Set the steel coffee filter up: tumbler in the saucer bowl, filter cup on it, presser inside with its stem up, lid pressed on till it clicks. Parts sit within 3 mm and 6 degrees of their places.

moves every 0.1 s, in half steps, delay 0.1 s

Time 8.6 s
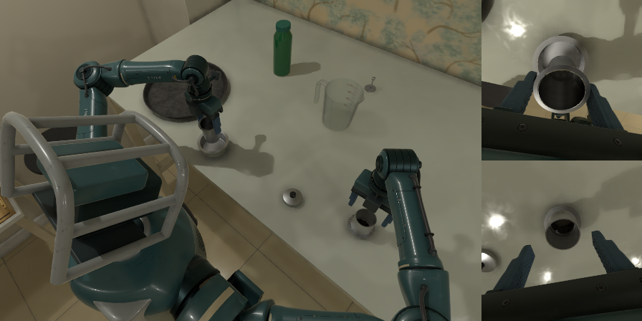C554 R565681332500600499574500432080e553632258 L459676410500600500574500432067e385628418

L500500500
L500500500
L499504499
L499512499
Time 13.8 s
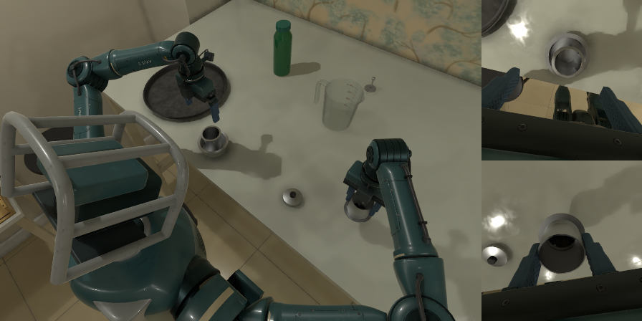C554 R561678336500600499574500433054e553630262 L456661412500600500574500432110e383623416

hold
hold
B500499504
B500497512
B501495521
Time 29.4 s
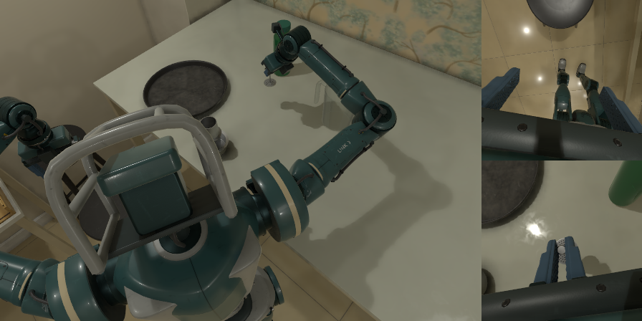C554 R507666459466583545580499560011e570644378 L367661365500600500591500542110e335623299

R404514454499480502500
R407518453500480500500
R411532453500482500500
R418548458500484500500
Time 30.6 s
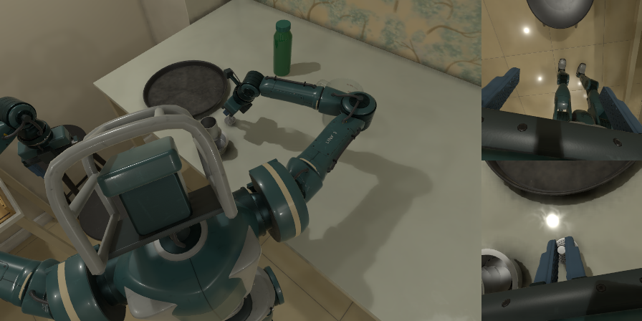C554 R471691442455582534560500580011e562645387 L367661365500600500591500542110e335623299

R499506502
R499502502500500500514
R500500500500498500507
hold
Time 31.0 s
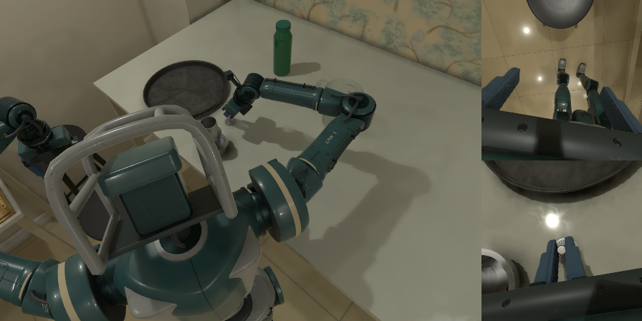C554 R471693442455582534560500580012e562645387 L367661365500600500591500542110e335623299

hold
hold
hold
R505490498
R509480493
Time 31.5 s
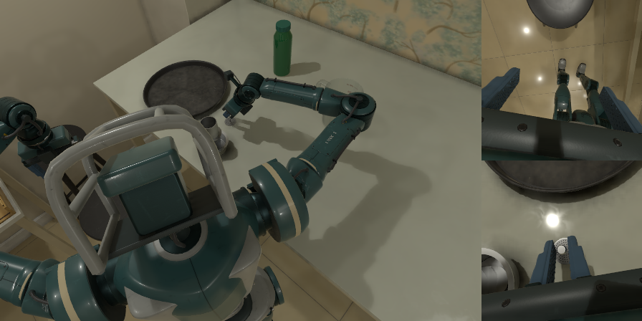C554 R471693442454582533559500581018e562645387 L367661365500600500591500542110e335623299

R515472489
R518470488499500497518
R513472490492500488500
R504478495485496479500
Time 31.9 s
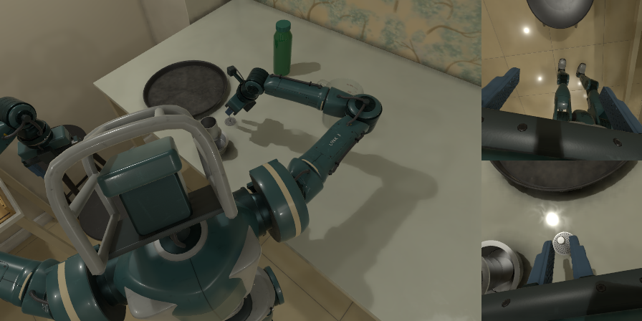C554 R475687439456583533559500581026e565645384 L367661365500600500591500542110e335623299

R500486500483496473500
R498490499481496473500e454466533
R497492501481496473500
R497494503481496473500
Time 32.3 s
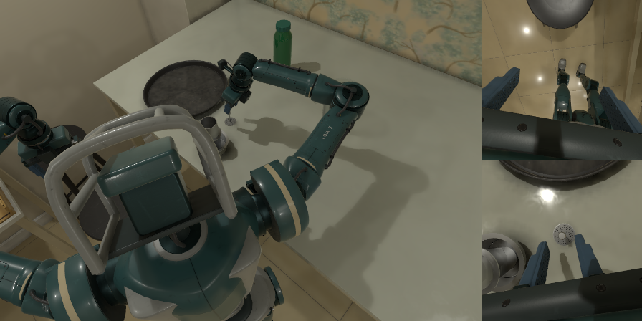C554 R475684439472594520556500583036e557639390 L367661365500600500591500542110e335623299

R494498504483496473500
R494500504483494473500
R493502506483494473500
R491502507485496474500
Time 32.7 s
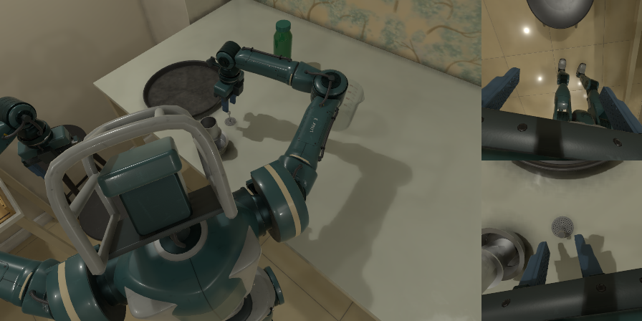C554 R474683440491599506553500585036e545634397 L367661365500600500591500542110e335623299

R493502506491498485500
hold
hold
hold
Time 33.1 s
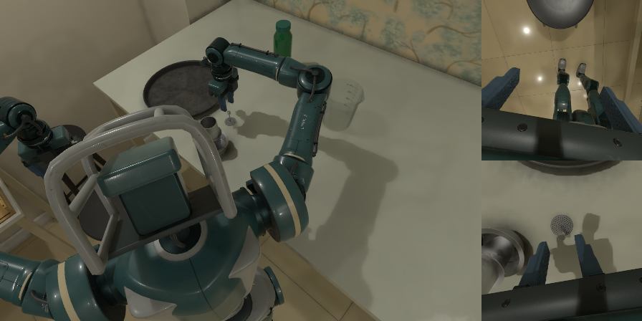C554 R473683441501600500552500586036e536632401 L367661365500600500591500542110e335623299

R499520497
R499540497
R501546498
R500538500
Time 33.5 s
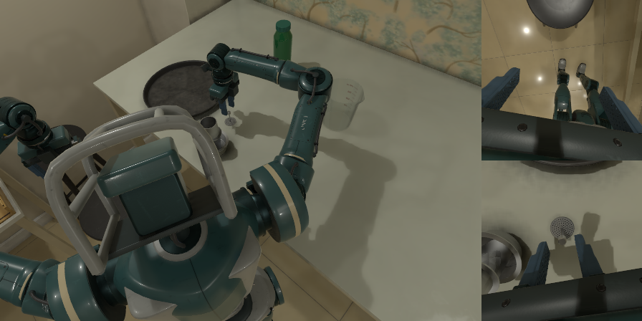C554 R473688440500600500552500586036e537634401 L366661365500600500591500542110e335623299

R500524500
hold
hold
R500498500500500500471
hold
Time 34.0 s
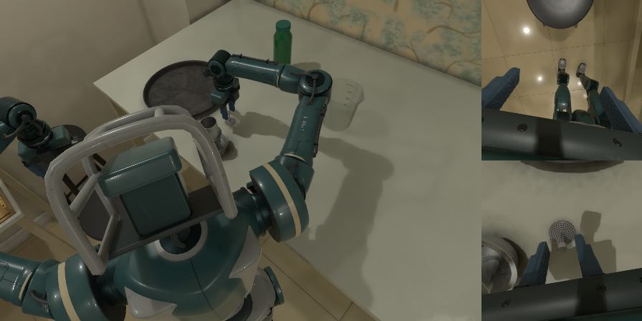C554 R473693440500600500552500586036e537636401 L367661365500600500591500542110e335623299

hold
hold
hold
hold
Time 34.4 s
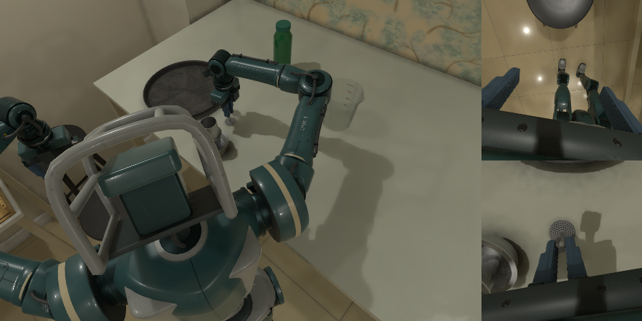C554 R473693440500600500552500586011e537636401 L367661365500600500591500542110e335623299

hold
hold
R500488500
R500474500e496482498
R498452499
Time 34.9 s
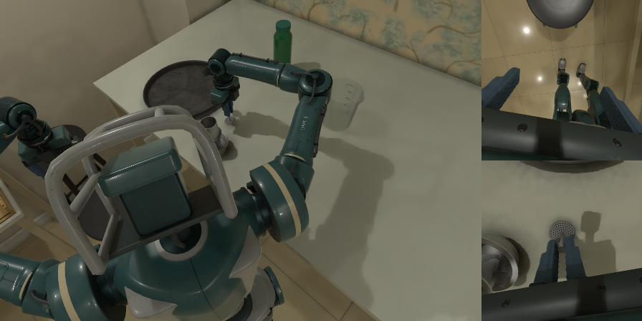C554 R473691440500600500552500586011e537636401 L367661365500600500591500542110e335623299

R497434497
R495416487
R490406477
R484406461e489458489
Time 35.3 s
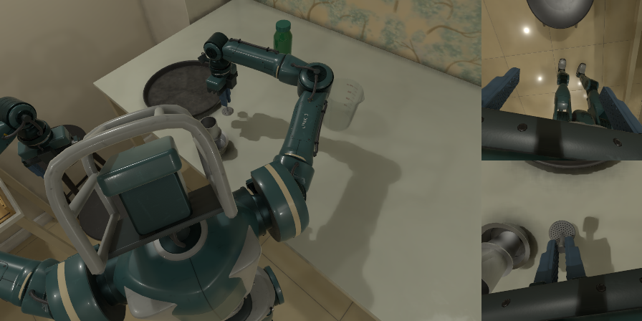C554 R472675439500600500552500586011e536630400 L367661365500600500591500542110e335623299

R477414445e487456488
R470428430e487462490
R463444420e487466490
R461462417
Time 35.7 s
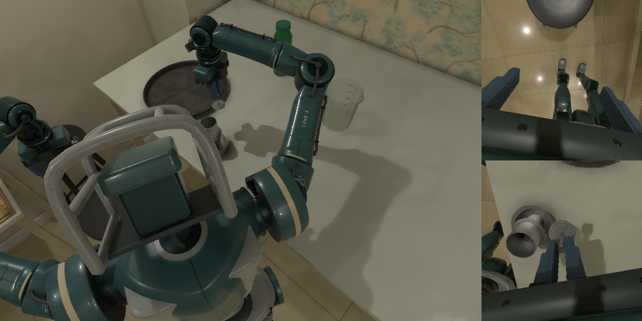C554 R466658426500600500552500585011e534622398 L367661365500600500591500542110e335623299

R462476424
R473502446498500499500
R484522465
R495528485
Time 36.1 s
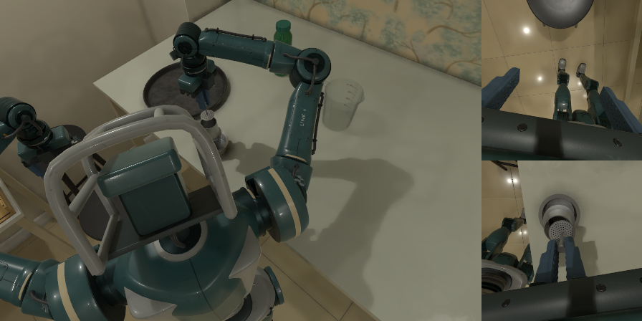C554 R460654412501600500552499586011e531617397 L366661365500600500591500542110e335623299

R499520497
R500510500
R500504500
hold
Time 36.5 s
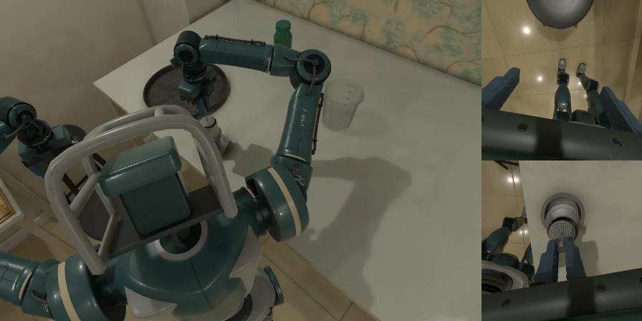C554 R459659410501600500552500586011e531619397 L367661365500600500591500542110e335623299

hold
R501502503
R503504503
R503514503
R502524501
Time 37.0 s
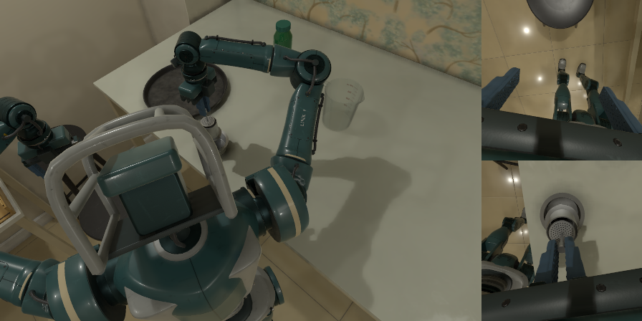C554 R459659410501600500552500585011e531619398 L367661365500600500591500542110e335623299

R500534500
R500540500
R499538502e506508502
R500532500
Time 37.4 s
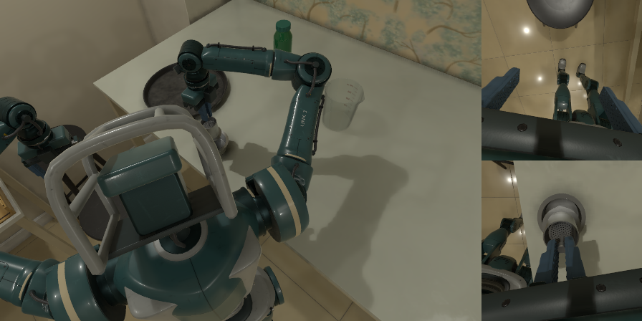C554 R459665411501600500552500585011e532622399 L367661365500600500591500542110e335623299

R500522500
R502516501
hold
hold
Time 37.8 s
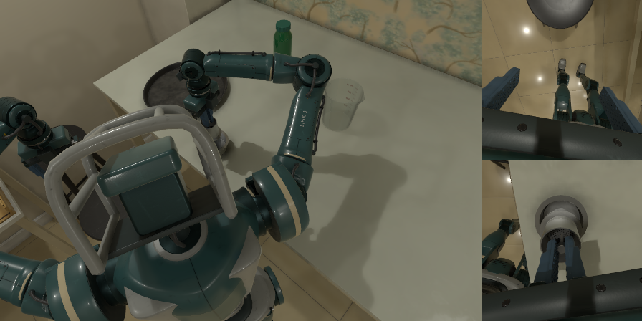C554 R459672411501600500552500585011e533623399 L367661365500600500591500542110e335623299

hold
R499502497
R498504495
R497508497
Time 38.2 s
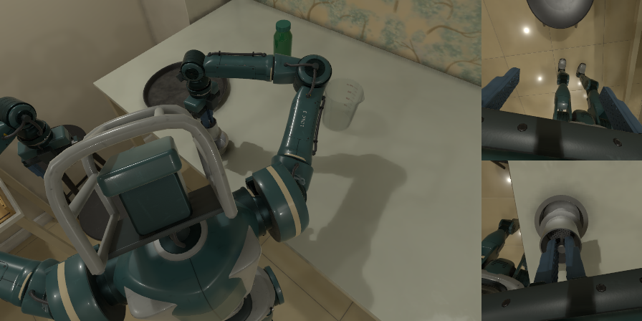C554 R459672411501600500552500585011e533624399 L367661365500600500591500542110e335623299

R498510499
R500512500
R502508501
R502504501
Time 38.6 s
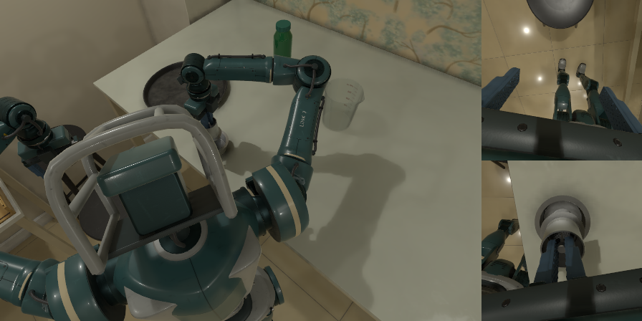C554 R459674410501600500552500586011e533624399 L367661365500600500591500542110e335623299

hold
R500502500
hold
R500502500500500500514
R500502500500500500507
hold
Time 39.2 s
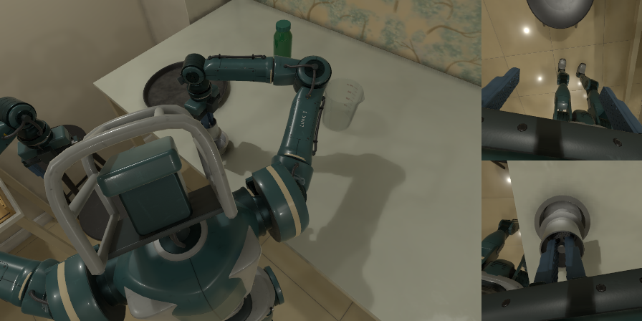C554 R459675410501600500552500585014e533625399 L367661365500600500591500542110e335623299

hold
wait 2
R500490500
R502476501
R500466500
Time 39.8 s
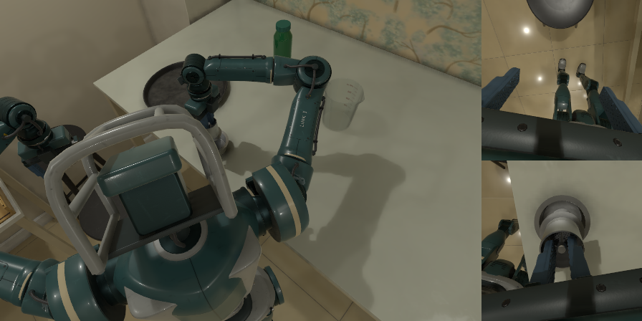C554 R459674410501600500552500585018e533624399 L367661365500600500591500542110e335623299

R503460499500500500524
R524456495
R549460492
R570496488
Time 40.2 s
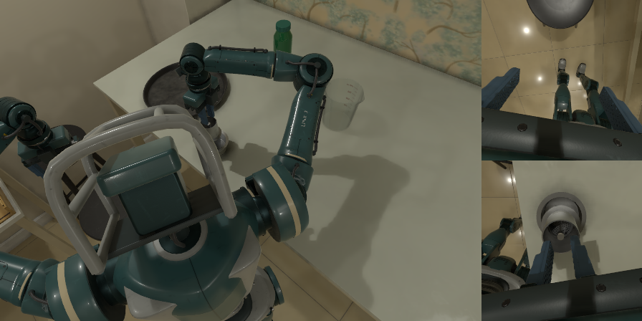C554 R461666410501600500552500585029e535622398 L366661365500600500591500542110e335623299

R583534482e579528472
R584552480
R573554480
R551552486
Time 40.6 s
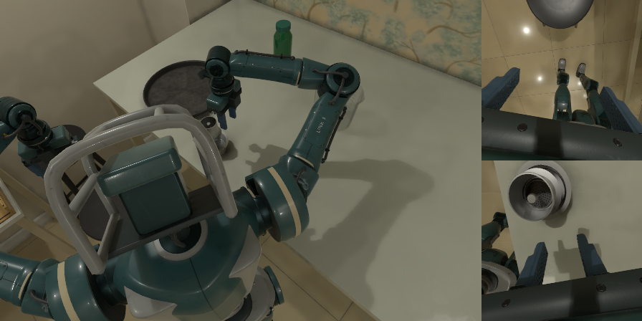C554 R478670406500600500552500585042e551627392 L367661365500600500591500542110e335623299

R529540492
R514522497
hold
R500500500
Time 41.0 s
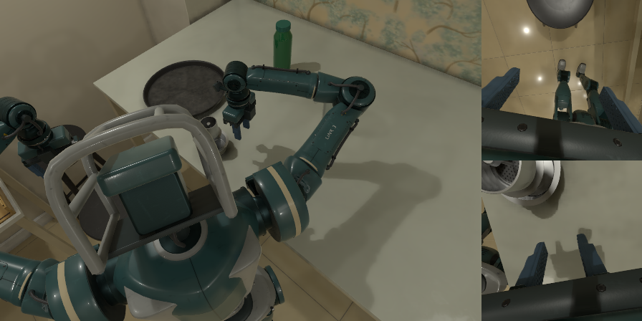C554 R486678404500600500552500585042e558634388 L367661365500600500591500542110e335623299

hold
B499501499
B492504491
B480510476
B466518460
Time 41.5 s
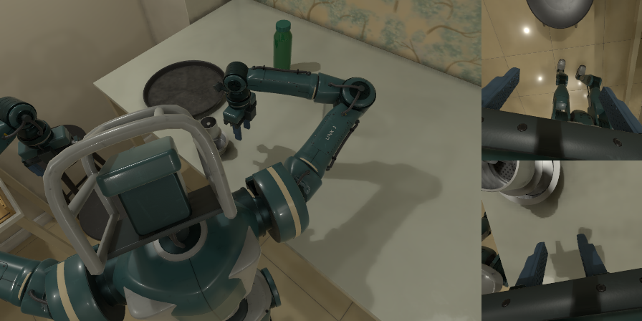C554 R487679403501600499553500585042e559634386 L367661365500600500591500542110e335623299

B456524449
B453527444
B456525447
B463521455
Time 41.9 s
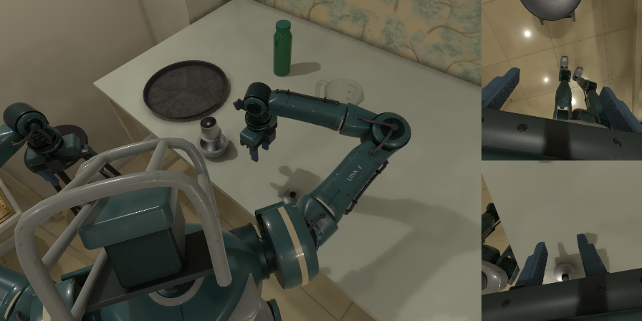C554 R501678378500600500564500577042e569634351 L377660358500600500596500528110e335623297

B474514469
B488506485
hold
hold
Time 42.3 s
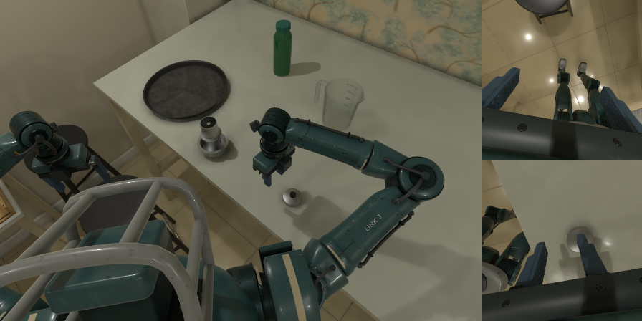C554 R507678360500600500572500570042e574634326 L382660352500600500598500518110e335623296

hold
hold
hold
hold
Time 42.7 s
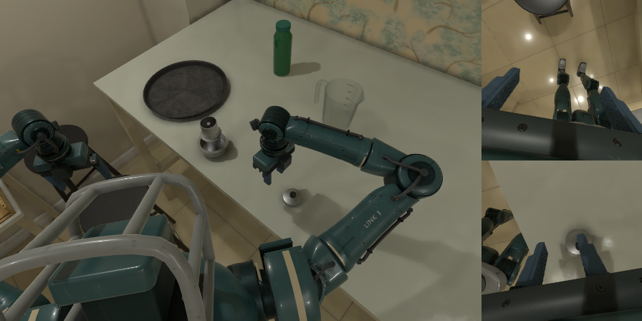C554 R507678361500600500571500570042e574634328 L382661353500600500598500519110e335623297

hold
hold
hold
R515512496
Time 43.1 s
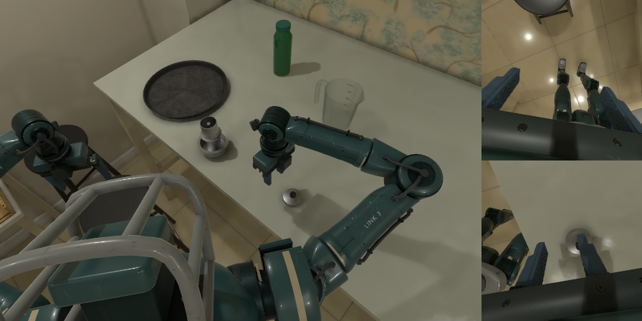C554 R507678361500600500571500570042e574634327 L382661353500600500598500519110e335623296

R532526490
R547538484
R555544481
R549538483
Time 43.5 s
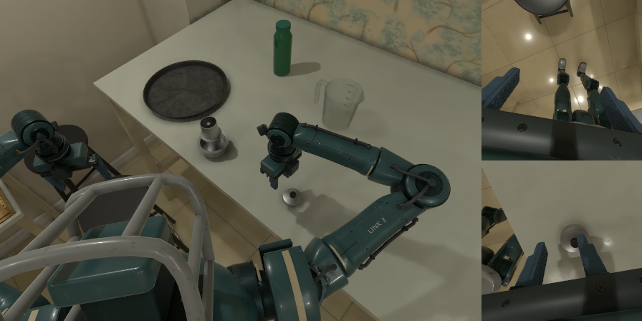C554 R513683359500600500572500570042e578638322 L382661353500600500598500519110e335623296

R536526487
R519514495
hold
R500500500
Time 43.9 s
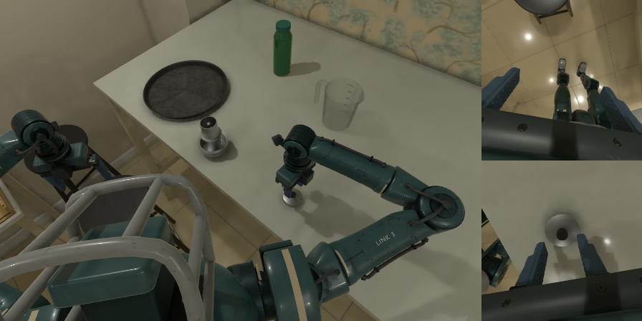C554 R522689356500600500571500570042e583644314 L382661353500600500598500519110e335623296

hold
R500502500
R500516500
R500532500
R500538500
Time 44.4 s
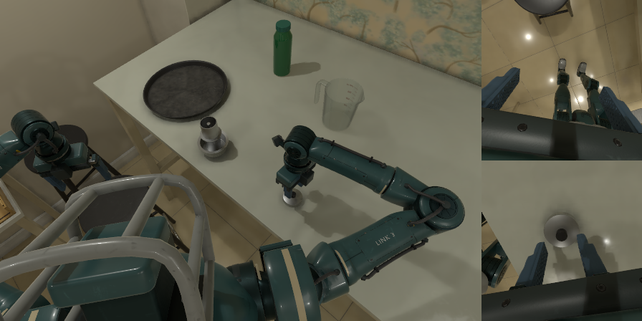C554 R522691356501600500571500570042e583644314 L382661353500600500598500519110e335623296

R500534500
R500520500
hold
hold
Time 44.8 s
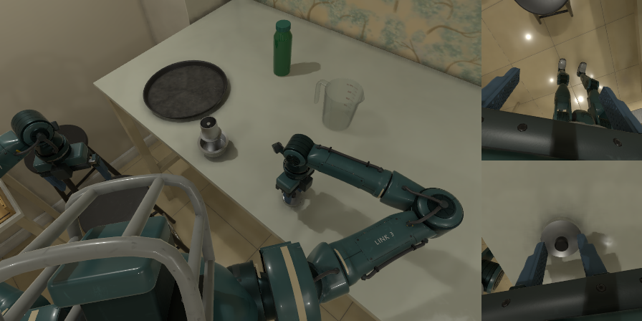C554 R522698357501600499572500570042e583646314 L382661353500600500598500519110e335623296

R500500500500500500466
hold
hold
hold
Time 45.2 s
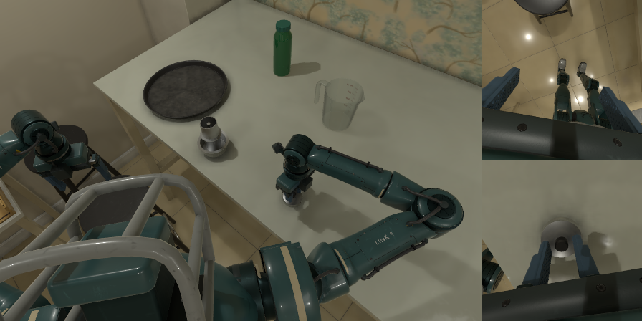C554 R522698356500600500572500570026e583646314 L382661353500600500598500519110e335623296

hold
hold
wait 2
R500486500
R498470502
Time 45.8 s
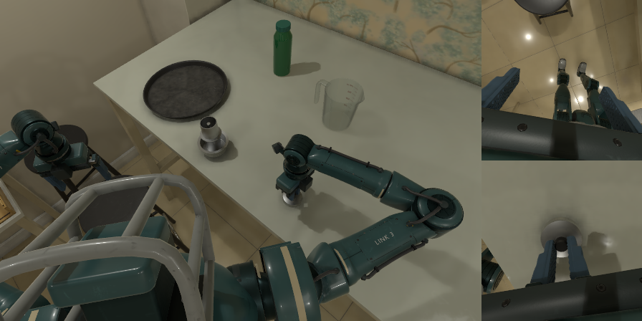C554 R522698356501600500572500570017e583646314 L382661353500600500598500519110e335623296

R488454513
R475442523
R454438538e464456558
R441440550e450446568
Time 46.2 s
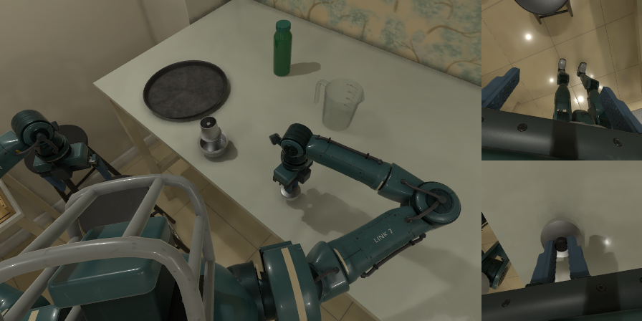C554 R519688359500600500571500570017e581642318 L382661353500600500598500519110e335623296

R436446558e442448569
R433454561e436456566
R428458565e431460563
R426462565e425464558
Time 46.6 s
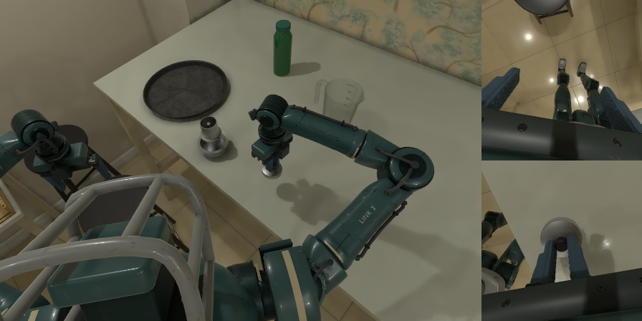C554 R505676371501600499572500570017e568631333 L382661353500600500598500519110e335623296

R425462562
R425464560
R425462564
R426464567
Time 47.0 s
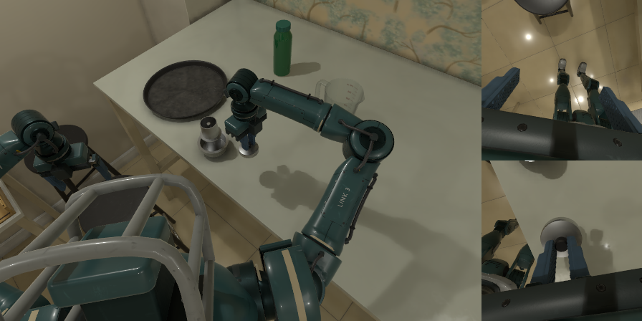C554 R491669383501600499572500570017e551624345 L382661353500600500598500519110e335623296

R424466566
R425470564e395482526
R426476567
R433486563
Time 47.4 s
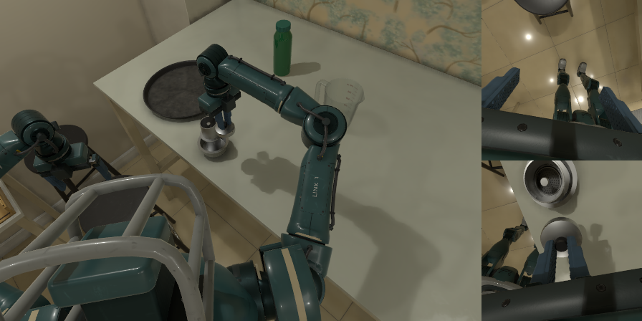C554 R472660399501600498572501570017e529620353 L382661353500600500598500519110e335623296

R451506548
R472520530
R488522514
R497516506
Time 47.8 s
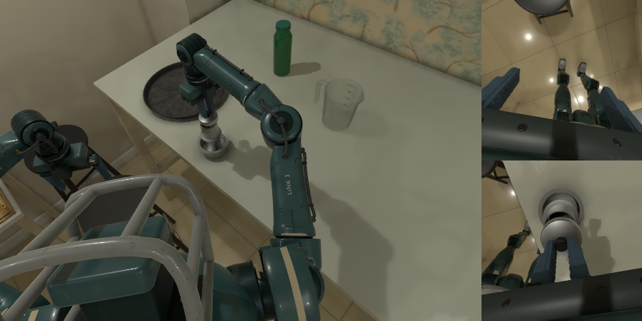C554 R460660409501600499572500570017e510622356 L382661353500600500598500519110e335623296

R502512500
R502510500
hold
hold
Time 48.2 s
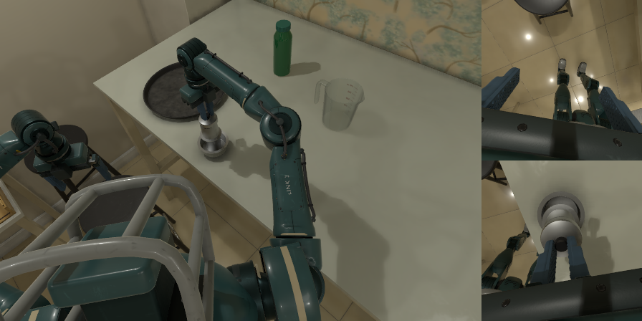C554 R460663410500600500572500570017e510623356 L382661353500600500598500519110e335623296

hold
R496500497
R494502497
R496506499
R498510500
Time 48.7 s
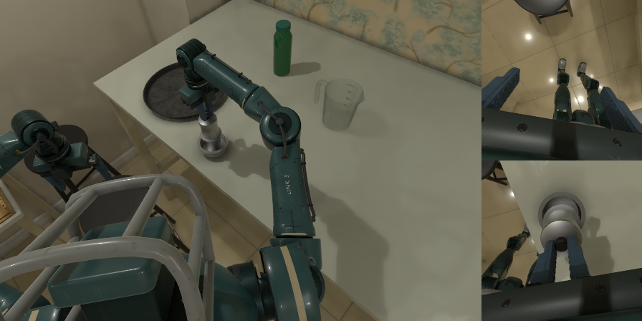C554 R460664410500600500572500570017e510624356 L382661353500600500598500519110e335623296

R500510500
R500510500
hold
hold
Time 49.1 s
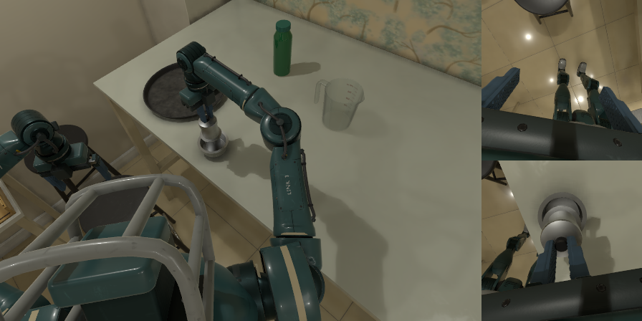C554 R459666410501600499572500570017e510625357 L382661353500600500598500519110e335623296

hold
R500504500
R502508502
R502512502
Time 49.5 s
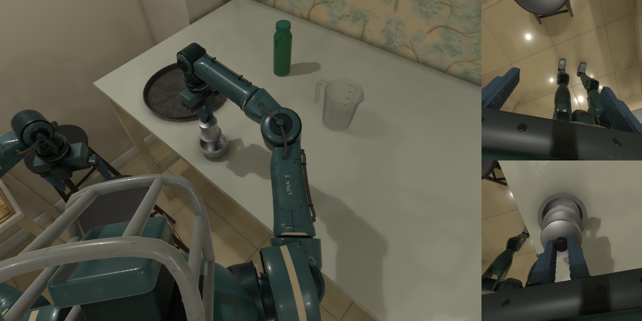C554 R459666410501600500572500570017e511625357 L382661353500600500598500519110e335623296

R500512502
R500512500
R500516500
hold
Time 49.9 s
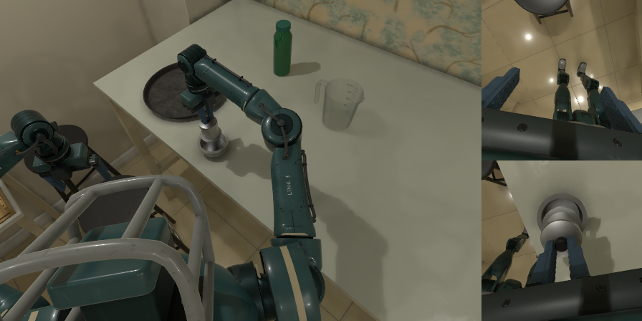C554 R459667410500600500572500570017e511625357 L382661353500600500598500519110e335623296

hold
hold
R500508502
R500502502498500500517
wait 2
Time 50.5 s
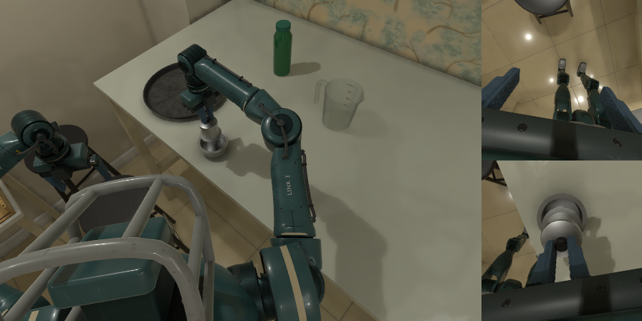C554 R459668410500600500572500570019e511626357 L382661353500600500598500519110e335623296

hold
R500496498
R500484498e497486495
R500468498500500500540
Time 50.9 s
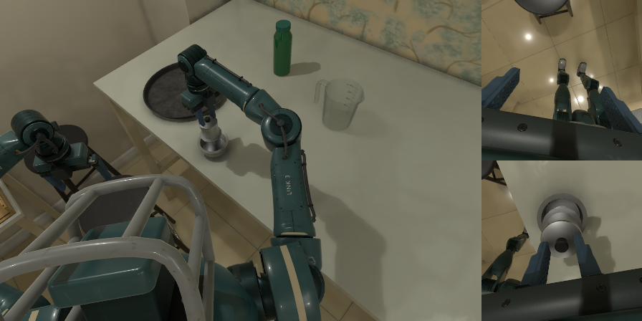C554 R459668410500600499572500570034e511626357 L382661353500600500598500519110e335623296

R507450491500500500540
R519436478500500500540
R544442460500500500540
R564458444500500500540e592470478
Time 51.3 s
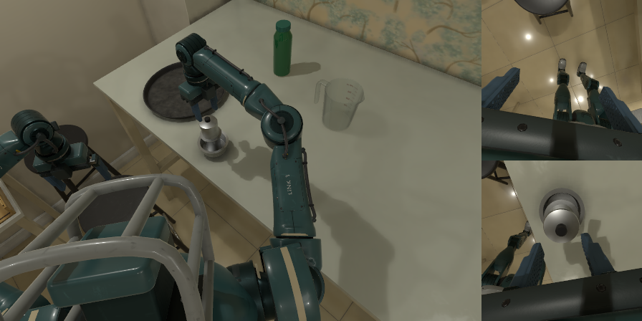C554 R461657408500600499572500570057e512620355 L382661353500600500598500519110e335623296

R573474441500500500540
R569488441500500500535
R551504454
R533514468
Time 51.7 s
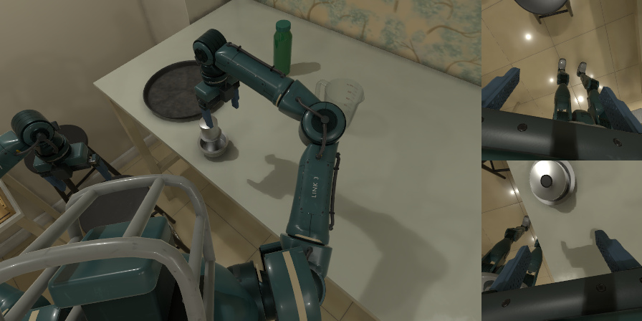C554 R474651397500600500572500570088e532616350 L382661353500600500598500518110e335623296

R514512484
hold
hold
hold
